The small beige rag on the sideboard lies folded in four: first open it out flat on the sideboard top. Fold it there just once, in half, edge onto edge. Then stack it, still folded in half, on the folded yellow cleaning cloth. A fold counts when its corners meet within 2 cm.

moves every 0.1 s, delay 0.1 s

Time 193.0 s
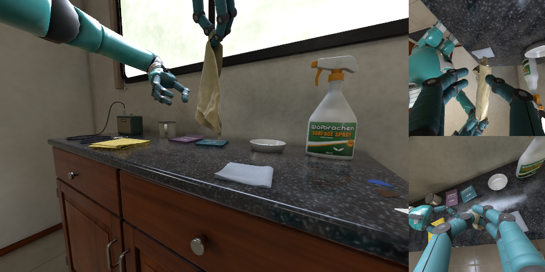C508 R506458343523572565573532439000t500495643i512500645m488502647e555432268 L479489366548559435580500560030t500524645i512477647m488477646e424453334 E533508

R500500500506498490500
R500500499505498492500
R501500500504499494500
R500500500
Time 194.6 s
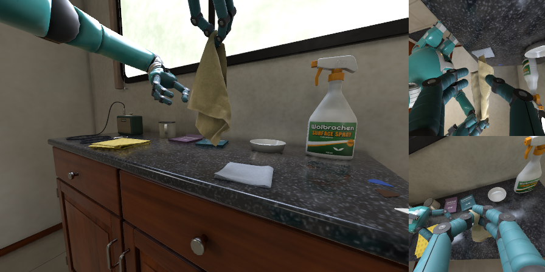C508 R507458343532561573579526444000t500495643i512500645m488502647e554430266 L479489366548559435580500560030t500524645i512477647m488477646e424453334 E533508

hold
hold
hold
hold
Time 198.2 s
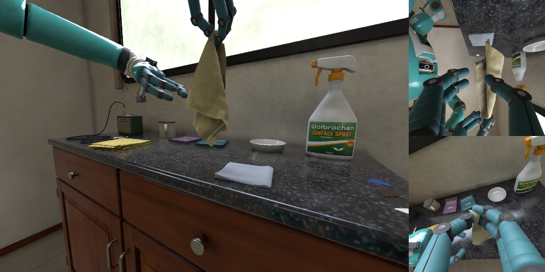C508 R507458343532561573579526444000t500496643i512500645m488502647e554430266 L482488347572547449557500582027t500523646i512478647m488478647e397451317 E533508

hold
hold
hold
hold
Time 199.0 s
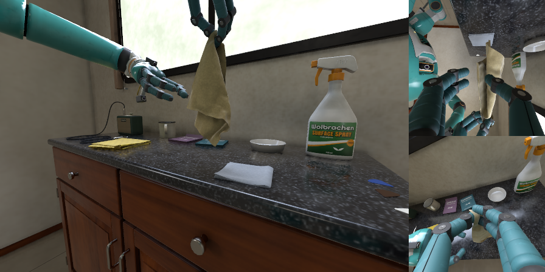C508 R507458343532561573579526444000t500496643i512500645m488502647e554430266 L482488347572547449557500582027t500523646i512478647m488478647e397451317 E533508

hold
hold
hold
hold
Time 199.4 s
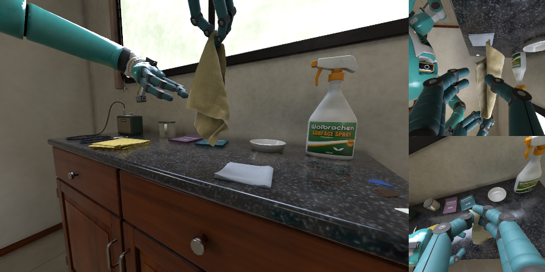C508 R507458343532561573579526444000t500496643i512500645m488502647e554430266 L482488347572547449557500582027t500523646i512478647m488478647e397451317 E533508

hold
hold
hold
hold
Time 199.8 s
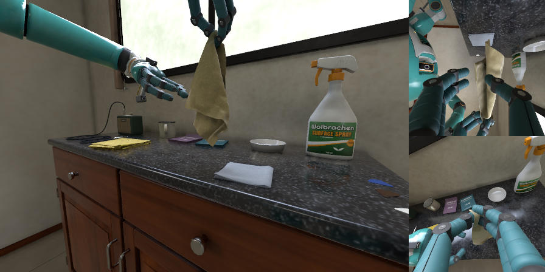C508 R507458343532561573579526444000t500496643i512500645m488502647e554430266 L482488347572547449557500582027t500523646i512478647m488478647e397451317 E533508

hold
hold
L506506491t500499500i500501500m500501500
L511511484t500495499i500504499m500503499
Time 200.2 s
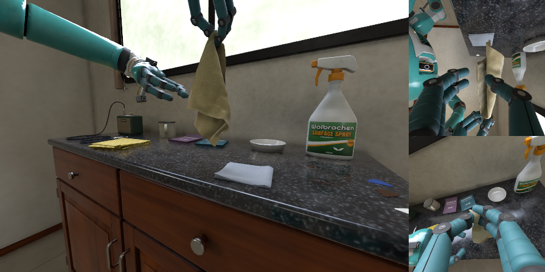C508 R507458343532561573579526444000t500496643i512500645m488502647e554430266 L483488347572547449557500582027t500523646i512478647m488478647e397451317 E533508

L513511484t500498500i500502500m500503500
L513509488t500495499i500504499m500504499
L511507491t500500501i500501500m500501500
L509506494t500495499i500503499m500503499
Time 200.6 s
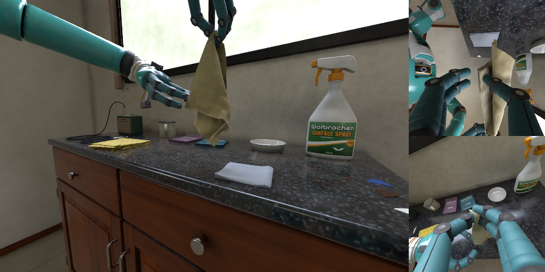C508 R507458343532561573579526444000t500496643i512500645m488502647e554430266 L488493341572547449557500582020t500519645i512482646m488482646e396451316 E533508

L506503497t500499500i500502500m500502500
L503501500t500495498i500503499m500503499
L501501502t500487495i500509497m500509497
L501500502t500497501i500503501m500503501
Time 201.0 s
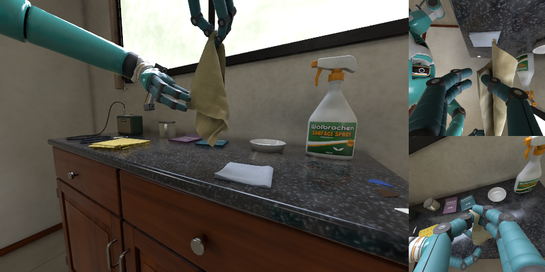C508 R507458343532561573579526444000t500496643i512500645m488502647e554430266 L490494340572547449557500582013t500515644i512484645m488484645e397451317 E533508

L501500502t500500502
L502500502t500501503i500501502m500501502
Lt500497501i500504501m500504501
L501500501t500496500i500505500m500505500
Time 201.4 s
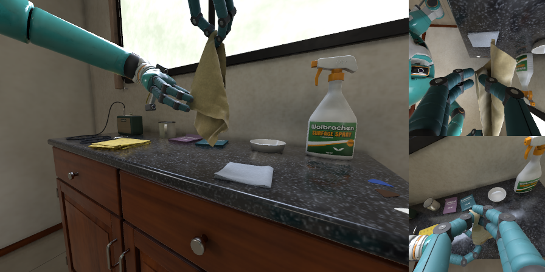C508 R507458343532561573579526444000t500496643i512500645m488502647e554430266 L491494340572547449557500582006t500511645i512488647m488488647e398451318 E533508

Lt500495500i500506500m500505500
Lt500495500i500506500m500506500
Lt500495500i500506500m500505500
Lt500495500i500506500m500506500
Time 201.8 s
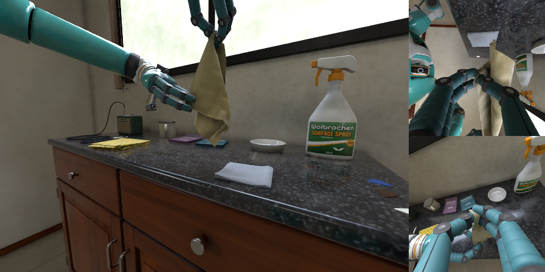C508 R507458343532561573579526444000t500496643i512500645m488502647e554430266 L491494341572547449557500582000t500506646i512493647m488494647e398451318 E533508

Lt500494498i500506498m500505498
Lt500482490i500515492m500514493
Lt500473483i500523487m500522488
Lt500470480i500525485m500524486
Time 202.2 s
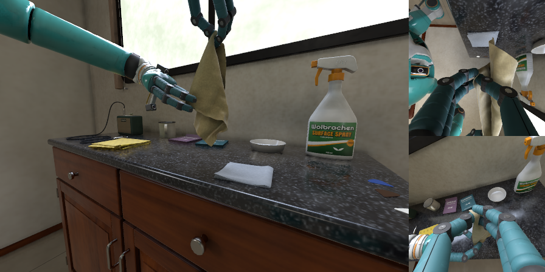C508 R507458343532561573579526444000t500496643i512500645m488502647e554430266 L491494341572547449557500582000t500504646i512495647m488496647e398451318 E533508

Li500524487
Lt500473482m500523487
hold
hold
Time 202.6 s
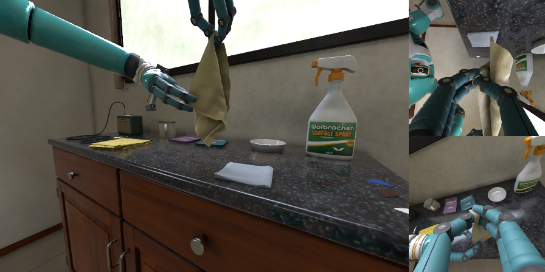C508 R507458343532561573579526444000t500496643i512500645m488502647e554430266 L491494341572547449557500582000t500503645i512497647m488496647e398451318 E533508

hold
hold
hold
hold
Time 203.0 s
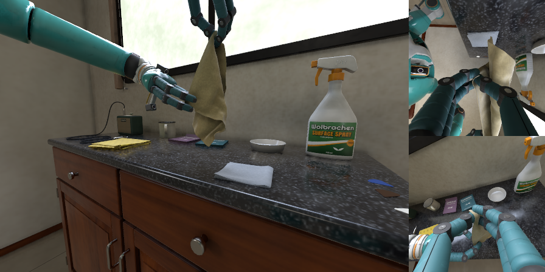C508 R507458343532561573579526444000t500496643i512500645m488502647e554430266 L491494341572547449557500582000t500503645i512497647m488496647e398451318 E533508

hold
hold
hold
hold
